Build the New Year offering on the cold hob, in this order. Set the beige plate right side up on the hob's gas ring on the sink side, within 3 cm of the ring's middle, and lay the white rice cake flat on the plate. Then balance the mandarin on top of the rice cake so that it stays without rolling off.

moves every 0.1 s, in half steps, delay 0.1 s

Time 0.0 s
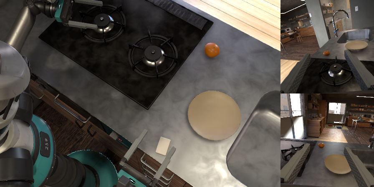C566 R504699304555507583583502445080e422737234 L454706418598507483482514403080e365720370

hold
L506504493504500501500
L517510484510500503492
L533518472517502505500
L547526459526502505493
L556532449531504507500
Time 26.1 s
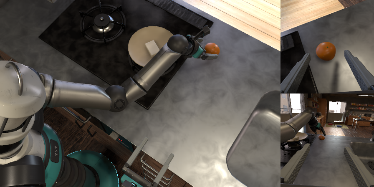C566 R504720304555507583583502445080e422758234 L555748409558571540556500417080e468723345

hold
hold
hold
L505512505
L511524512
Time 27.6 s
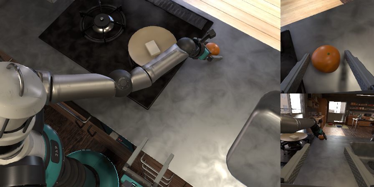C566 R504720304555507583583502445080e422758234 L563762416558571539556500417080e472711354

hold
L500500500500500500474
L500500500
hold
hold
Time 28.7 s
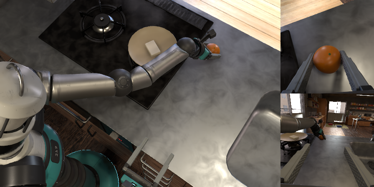C566 R504720304555507583583502445080e422758234 L563761416558571539556500417058e473711354

L480452498
L480458498
L484472499
L492488500
hold
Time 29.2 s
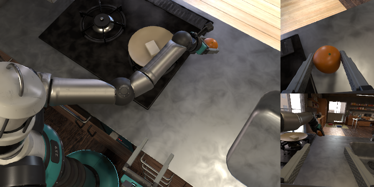C566 R504720304555507583583502445080e422758234 L559751415558571539556500417058e474710345

hold
L490488499
L478474498500502500500
L464458496500506500500
L451448496500506500500
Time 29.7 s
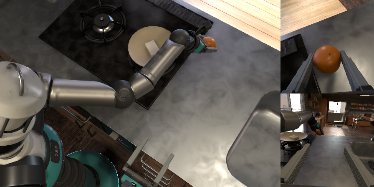C566 R504720304555507583583502445080e422758234 L556748415559571539556500417058e474710342

L433444495500508500500
L417448493500510500500
L406460494500512500500
L400476492500512500500e487536488
L396490493499514502500e477566508
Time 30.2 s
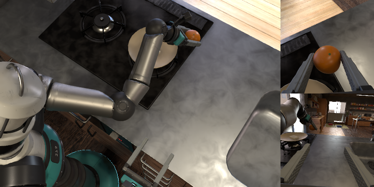C566 R504720304555507583583502445080e422758234 L537734414562570534549500413058e474709332

L396498493499514502500e471576523
L402510493498512499500e469566522
L415520492500508500500e473548513
L435526496500506500500
L453528497
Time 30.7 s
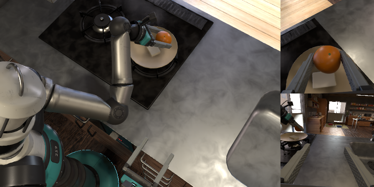C566 R504720304555507583583502445080e422758234 L511735411566570528539500408058e467725335

L469524499
L482516499
L492508500
hold
hold
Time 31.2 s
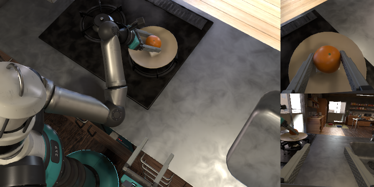C566 R504720304555507583583502445080e422758234 L503740411566570527538500407058e464729334

L500502500
L499504502
L498506501499500502500
L498508501
L498508501
L500508500
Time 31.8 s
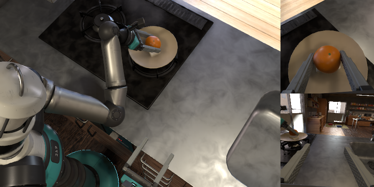C566 R504720304555507583583502445080e422758234 L503741411565571527538500407058e464729335

L500508500
L500508500
L500506500
L500506500
L501506498
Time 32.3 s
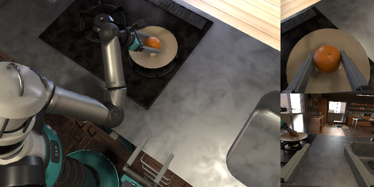C566 R504720304555507583583502445080e422758234 L503744411565571527538500407058e464730334

L501506498
L500500500
hold
hold
hold
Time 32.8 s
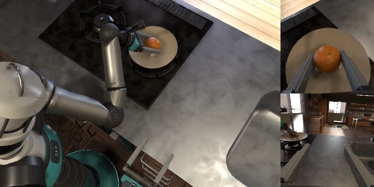C566 R504720304555507583583502445080e422758234 L503744411565571527538500407058e463730334

hold
hold
L500500500500500500522
hold
hold
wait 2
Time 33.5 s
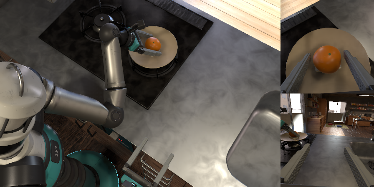C566 R504720304555507583583502445080e422758234 L503744411565571527538500407080e463730334

hold
L495490496
L487478494
L480468490
L476460491
